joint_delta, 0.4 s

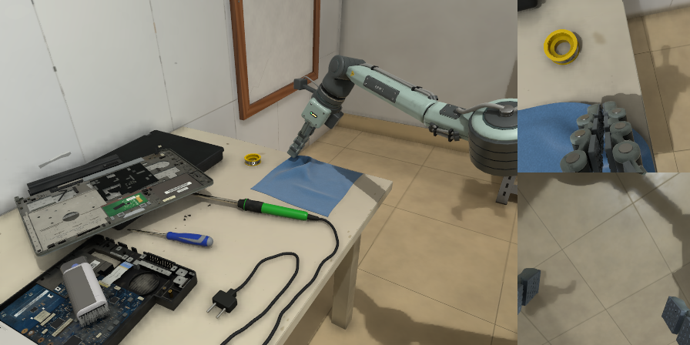R joints 100 5 -85 75 -82 98 -108, 548 90 189, 0 0 -100, 0 100 0, 116. L joints 56 59 -41 54 48 -71 -144, 651 698 43, 33 37 -87, 74 -67 0, 2. Torso joints 19. Camera -154 906 465, 85 -12 -50, -17 -98 -5

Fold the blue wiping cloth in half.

R500500500501500500501500 L399602511706479511652498
